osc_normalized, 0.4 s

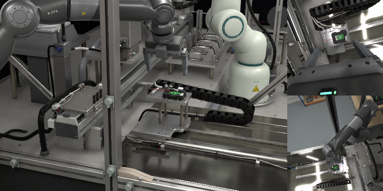R 104 -746 289, 24 -25 -94, -71 -70 0, 110. Camera -1184 -43 793, 83 -40 -38, -43 -90 0

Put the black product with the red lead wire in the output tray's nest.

done
